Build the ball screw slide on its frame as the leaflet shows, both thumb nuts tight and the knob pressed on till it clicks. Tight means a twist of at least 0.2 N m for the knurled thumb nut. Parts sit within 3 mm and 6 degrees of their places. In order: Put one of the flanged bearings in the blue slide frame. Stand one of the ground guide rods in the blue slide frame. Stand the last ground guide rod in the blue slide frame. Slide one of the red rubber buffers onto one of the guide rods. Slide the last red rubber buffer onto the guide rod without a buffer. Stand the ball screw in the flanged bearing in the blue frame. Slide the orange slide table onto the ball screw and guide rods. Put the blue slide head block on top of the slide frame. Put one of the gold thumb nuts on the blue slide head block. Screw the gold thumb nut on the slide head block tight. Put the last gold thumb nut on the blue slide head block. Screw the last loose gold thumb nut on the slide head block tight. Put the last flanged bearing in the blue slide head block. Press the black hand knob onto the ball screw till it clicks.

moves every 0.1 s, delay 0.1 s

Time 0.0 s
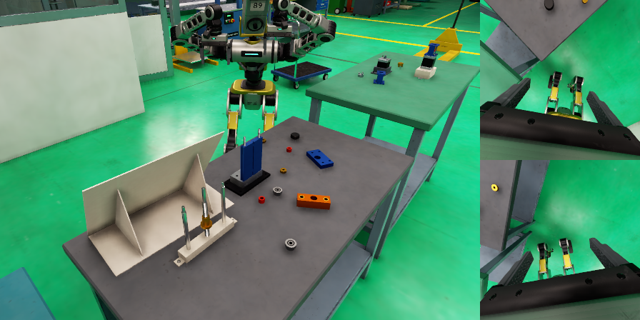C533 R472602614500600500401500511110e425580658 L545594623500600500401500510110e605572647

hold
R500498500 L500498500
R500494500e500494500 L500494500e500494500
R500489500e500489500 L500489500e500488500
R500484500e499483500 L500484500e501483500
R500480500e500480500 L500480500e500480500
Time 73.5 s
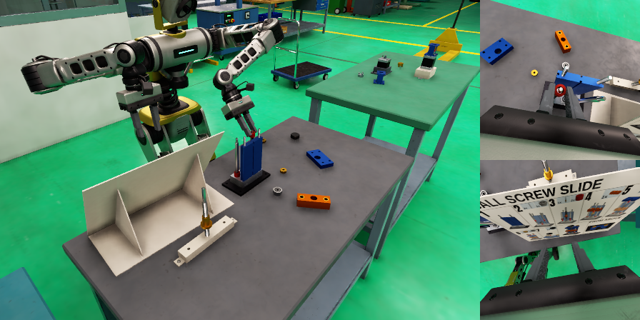C533 R435604447510599490432500426045e361569465 L512630492548576456432500426020e530558564

L500523500
L500533500
L500537500
L500540499
L500541499
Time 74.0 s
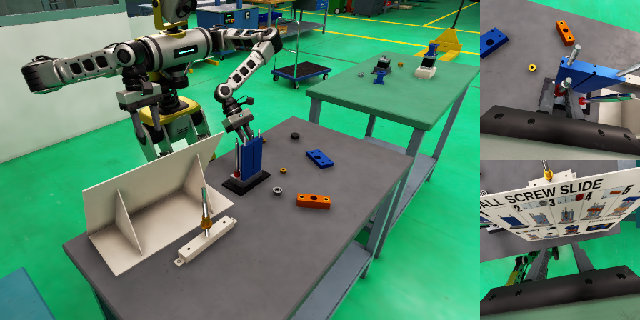C533 R435604447510599490432500426045e361569465 L512647492548576456433500426020e529569561

L500539500
L500534500
L500525499
L500517499
L500510499
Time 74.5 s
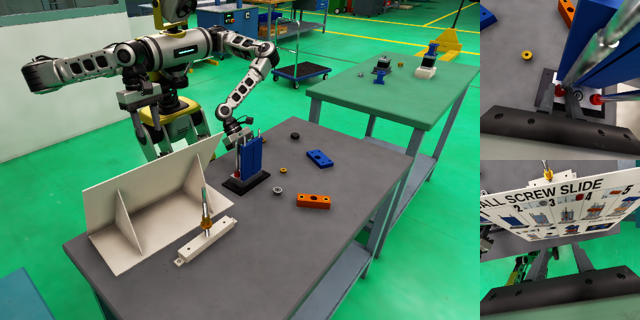C533 R435604447510599490432500426045e361569465 L512662492548576456433500426020e527579558

hold
hold
R500501499500500500490 L500502499500500500515
L500502498500500500507
L499502498500501501500
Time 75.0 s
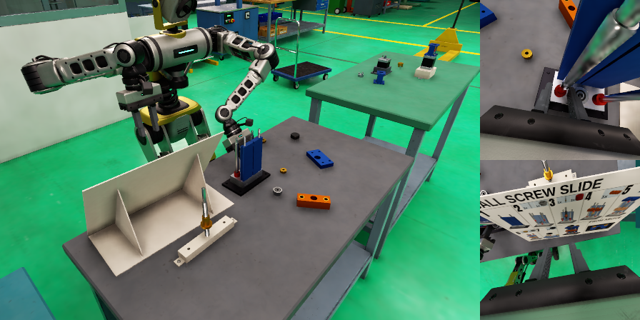C533 R435604447510599490432500426035e361569465 L512663492549575456433501426032e526580558

R500500499
R505498496500502500500 L498498500
R513495489499507499500 L495492503
R523493479498514499500 L493485508
R532490470497522498500 L493480514501500501500
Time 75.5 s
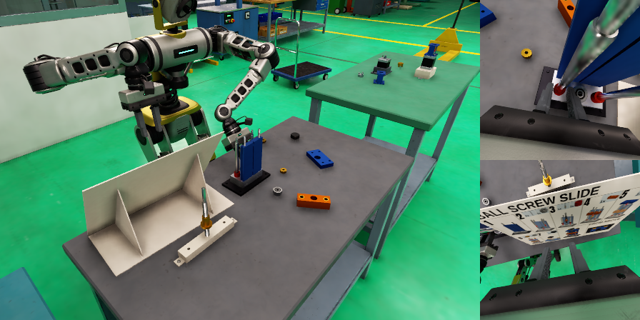C533 R440602442510599488425500434035e366567462 L510660493548576456432500427027e527578559

R539490466496528497500 L499479522502500502500
R540493465495533497500e543485488 L507479531503500503500
R539499465494535498500 L515478539504500504500
R538504465494535498500 L521477542505499505500
R536513466494535499500 L524476542505499506500
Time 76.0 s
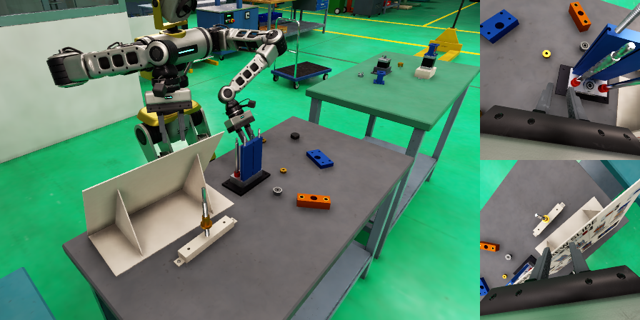C533 R461600424503597476401499487035e391561456 L515648510543581461432500426027e537566573

R534521466493535500500 L526476541505500506500
R529530469493533500500 L527476541506500506500
R522537474494529500500 L527476541507500506500e510474558
R513537481496522501500 L526475542507500507500e505477561
R506531489497513500500 L526474542507500507500e501485564
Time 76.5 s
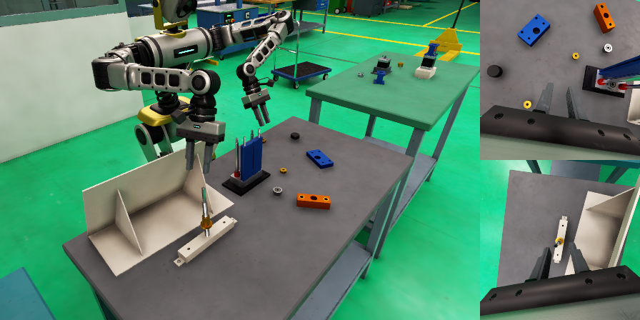C533 R474616409486594470409499541035e417565457 L529635532533589469432500426027e545553603

R502520495498506500500 L526474542507499507500e500501566
R500509498 L526474542507499507500
L527472542507500507500
L528471541506500506500
L526472541506500506500
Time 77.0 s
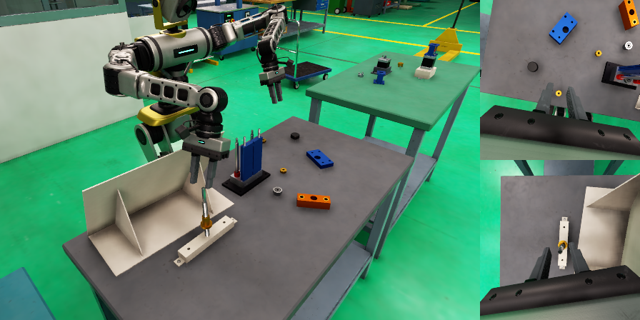C533 R474621408484594469411500546035e419568457 L542620555522595480433500426027e542555636

L525474543506500506500
L525475543506500506500
L525474542506500505500
L522477537505500504500
R500501500 L518482529503499503500
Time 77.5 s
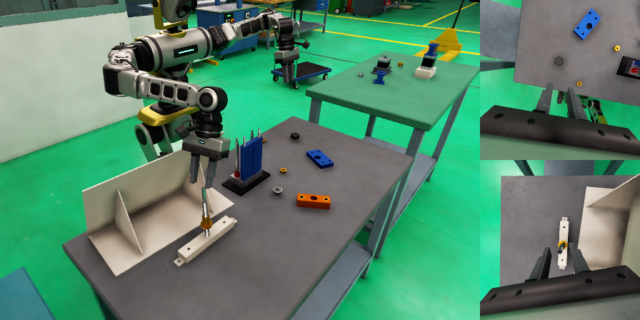C533 R474621408484594469411500546035e419568457 L555607576512599488432499426027e535562653

L512489519502499502500
L506494508
hold
L501500500501500500500
hold
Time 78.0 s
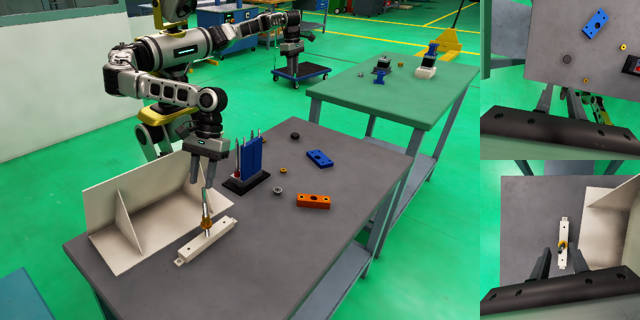C533 R474621408484594469411500546035e419568457 L558604581510599490433499426027e533563655

hold
hold
R501508500
R502517500
R502522500
R502523500
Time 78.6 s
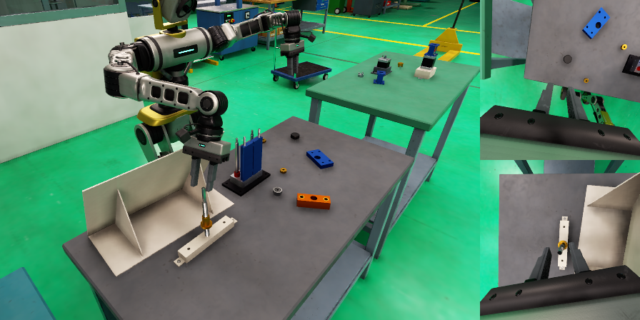C533 R475625408484594469411500546035e420570457 L558604581510599490433500426027e534563654

R501520500
R501515500
R500508500
R500503500
hold
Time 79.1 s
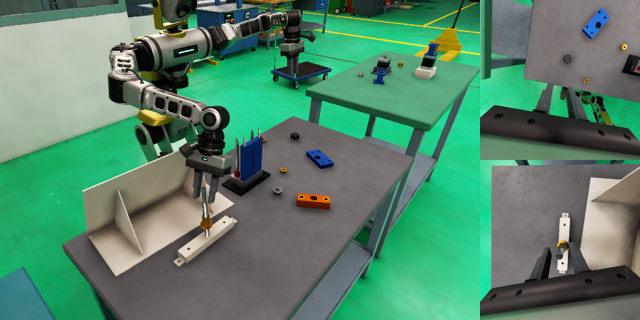C533 R476633408484594469411500546035e420573457 L558604581510599490433500426027e534563654

hold
R500499500500500500465
hold
R500500500
hold
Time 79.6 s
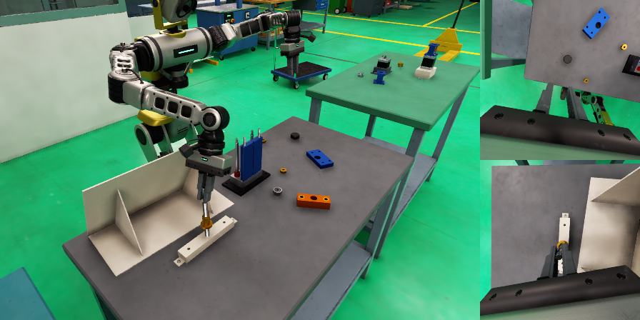C533 R475633408484594469411500546010e420573457 L558604581510599490433500426027e534563654

R500498500
R500489499
R501477500
R506466504500498499500
R515461509500495499500
R524461515500492500500
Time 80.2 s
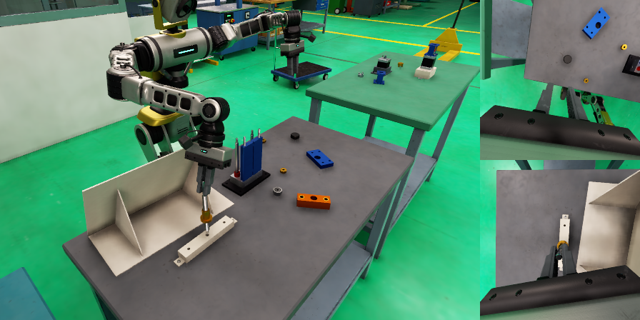C533 R477623409485594469410500544010e421568458 L558604581510599490433500426027e534563654

R531464521500489500500
R532466525500487500500
R530467528500487500500
R528467532499486500500
R526466535499485500500
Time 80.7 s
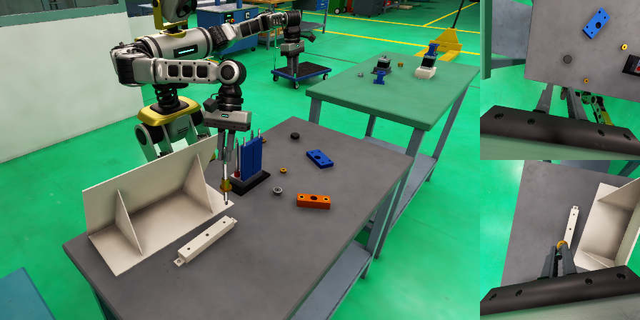C533 R493605421492594467403500524010e429559462 L558604581510599490433500426027e534563654

R521465538500484500500
R515465541500484500500
R507466543500484500500
R499468544500483500500
R492472545501483500500e484483499
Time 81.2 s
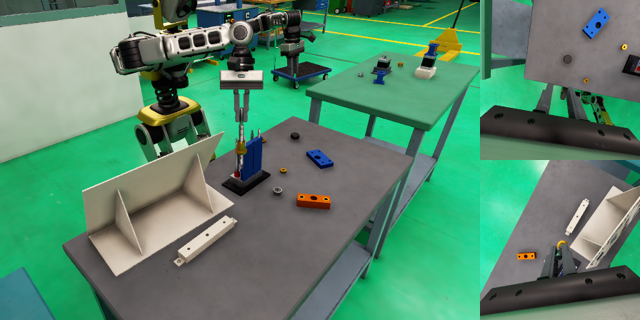C533 R501587443502594465400500494010e429550465 L558604581510599490433500426027e534563654

R488476547501483500500e483485499
R484481547500483500500e481488498
R480489547500484500500e479485499
R478500546500484500500e479489498
R479511546501484500500e484498496
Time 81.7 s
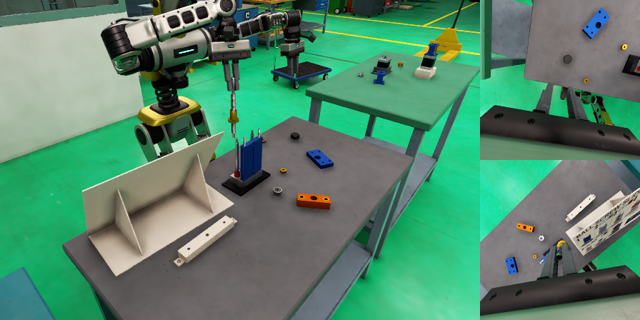C533 R493577468513594468407500463010e418543464 L558604581510599490433500426027e534563654

R485522545501485501500e493505496
R492531543501485501500e502508497 Le499497501
R500538538500486500500e509510498
R506541533501487500500
R510542530501488501500
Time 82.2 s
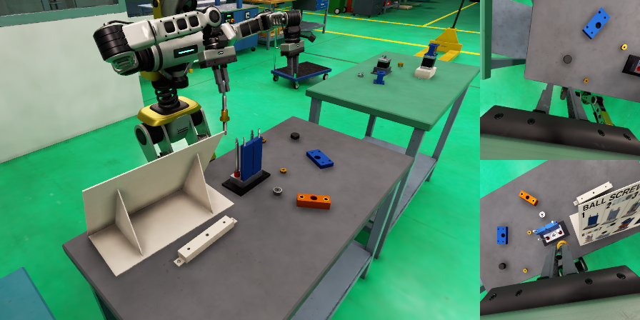C533 R489592490522594472421500439010e420548462 L558604581510599490433500426027e533563655

R512541528500489501500
R511533522500492500500
R509523514501494500500
R505512506
hold
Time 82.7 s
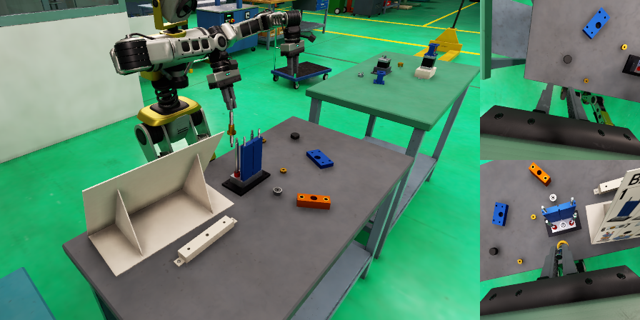C533 R494610501525594477431500427010e429555464 L558604581510599490433500426027e533563655

hold
hold
hold
B500500499
B500500491
B500500477
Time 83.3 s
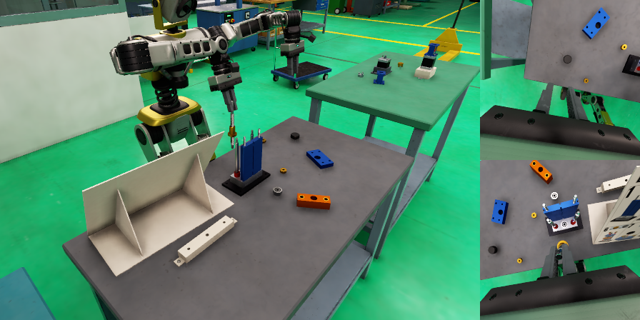C533 R494610501524594477431500428010e428555464 L558604580510599490432500427027e534563654

R499499500 B500500461
L499500499 B500500448
L499500499 B500500438
R499499500 B500500431
L500500499 B500500429
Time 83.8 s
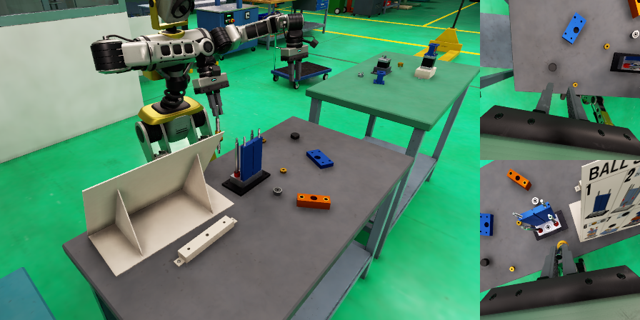C533 R477610489519594472418500443010e406555466 L556604554508599488419500441027e547563631

B500500432
R500499500 B500500439
B500500450
B500500464
L500500501 B500500479
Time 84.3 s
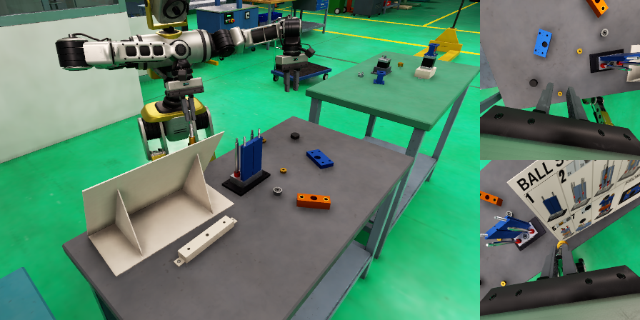C533 R457611481513594469408500461010e383555472 L548604527506599487409500459027e555562605

R501499501 L501500502
hold
hold
hold
R500499500
hold
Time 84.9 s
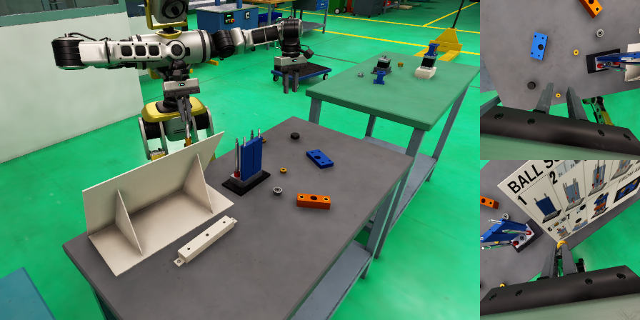C533 R456611480513594469407500462010e382555473 L547604526505599487408500461027e555563604

hold
R512500503500498500500
R525501507500495500500
R537503511500491500500
R545504512500488500500
R550506510499486499500
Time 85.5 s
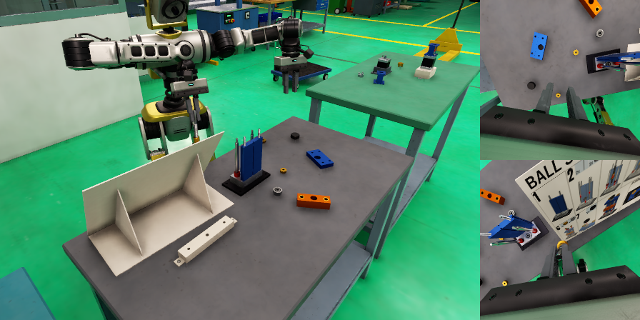C533 R468612484515594470411500454010e395556474 L547604526505599487408500461027e555563604

R552508506499485499500
R552507503500485500500
R551505500500486500500
R546506498499488499500
R539509496499490499500
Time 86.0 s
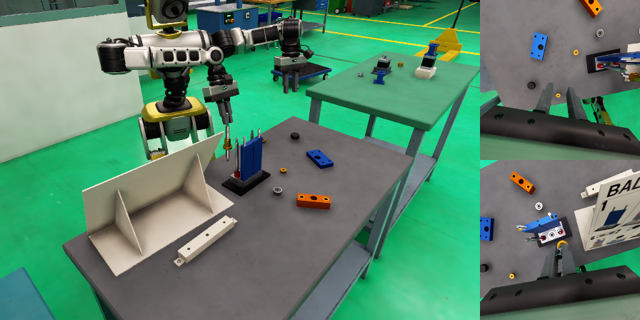C533 R496616486523594475426500433010e415561480 L547604526505599487408500461027e555563604

R525514495500493499500
R513516496
R504510498500499500500
hold
hold
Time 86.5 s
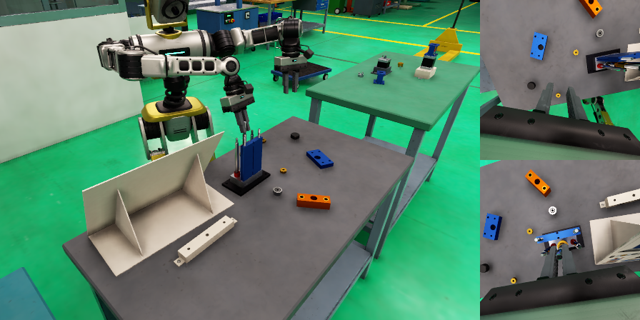C533 R505622484525594477432500427010e421565482 L547604526505599487408500461027e555563604

hold
hold
R499500501499500499500
hold
R499503501
R500506500
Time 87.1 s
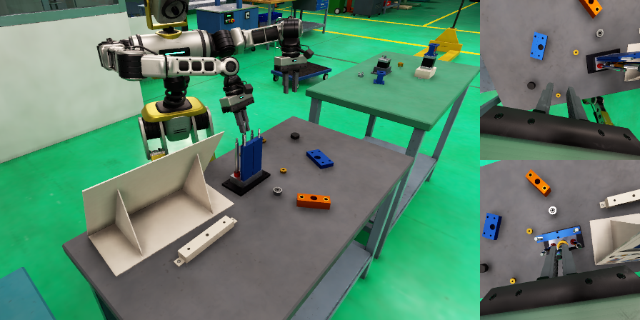C533 R505623484526594476432500427010e420565482 L547604526505599487408500461027e555563604

R500505500
hold
hold
R500505500
R500510500
R500508500
